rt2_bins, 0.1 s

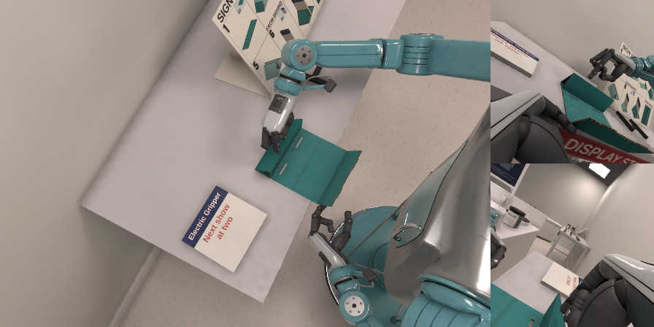R 473 26 76, -19 39 -90, 7 92 38, 0, tips 21 44 80, 17 49 125, 6 44 74. L 281 74 9, 17 -96 -20, -98 -18 7, 27, tips 15 -18 125, 15 -76 126, 6 -43 75. Base. Camera 293 322 973, 24 -24 -94, -84 -53 -8

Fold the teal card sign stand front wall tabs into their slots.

0 127 128 125 128 128 129 255 128 128 128 128 128 128 128 128 128 128 128 128 128 128 128 183 128 128 128 128 128 128 128 128 128 128 128 128
